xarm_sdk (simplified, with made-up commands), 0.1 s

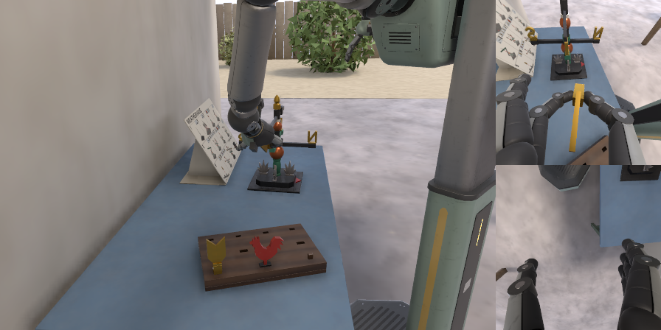R 459 -371 453, 0 0 -100, 76 65 0, 126, tips 0 -75 145, 23 74 147, 0 74 147, -23 74 147. L 337 312 259, 40 -73 -56, -88 -48 -1, 9, tips 0 15 145, 23 -78 145, 0 -12 146, -23 -89 140. Base. Camera -438 1051 609, 71 -60 -36, -65 -76 -2
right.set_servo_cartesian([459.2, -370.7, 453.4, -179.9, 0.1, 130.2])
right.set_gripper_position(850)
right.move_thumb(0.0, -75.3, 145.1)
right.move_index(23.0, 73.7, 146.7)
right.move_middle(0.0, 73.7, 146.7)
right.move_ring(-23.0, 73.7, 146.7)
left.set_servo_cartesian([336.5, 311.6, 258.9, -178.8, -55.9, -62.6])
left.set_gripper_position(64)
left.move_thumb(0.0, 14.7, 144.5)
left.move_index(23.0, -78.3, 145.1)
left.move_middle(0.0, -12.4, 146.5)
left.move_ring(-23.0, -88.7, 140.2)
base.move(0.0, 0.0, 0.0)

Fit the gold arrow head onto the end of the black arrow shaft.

right.set_servo_cartesian([459.2, -370.9, 453.4, -179.9, 0.1, 130.2])
right.move_index(23.0, 73.6, 146.8)
right.move_middle(0.0, 73.6, 146.8)
right.move_ring(-23.0, 73.6, 146.8)
left.set_servo_cartesian([355.2, 300.4, 266.8, -178.9, -60.9, -58.0])
left.set_gripper_position(0)
left.move_thumb(0.0, -3.1, 136.4)
left.move_index(23.0, -78.3, 145.2)
left.move_middle(0.0, 15.1, 131.9)
left.move_ring(-23.0, -88.9, 140.3)
base.move(-0.1, -0.1, 0.0)
